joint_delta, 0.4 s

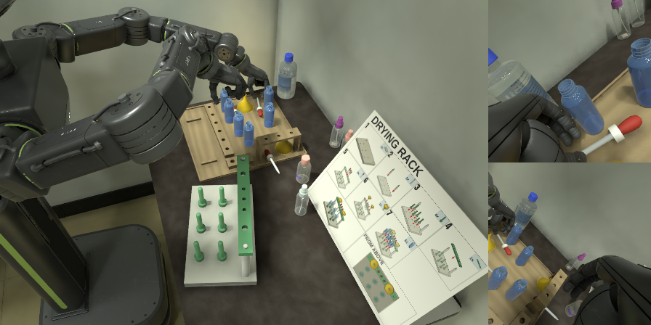R joints 119 23 -107 105 79 -67 77, 524 -1 257, -1 0 -100, 98 17 -1, 44, tips 13 11 105, 20 67 105, 6 68 105, -9 34 55, -18 33 50. L joints 74 41 -87 65 77 -40 25, 679 248 41, -2 -18 -98, -100 9 0, 14, tips 13 -26 104, 20 -52 105, 5 -52 105, -8 -34 56, -18 -33 50. Torso joints 640. Base. Camera 383 -762 875, 15 65 -75, 97 -24 -1

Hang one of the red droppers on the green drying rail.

R500500500500500500500501t500500500i500500500r500500499l500500499 L482490499488490518503501t500500500i501500500m500500500r500500500l501500500 B500500500
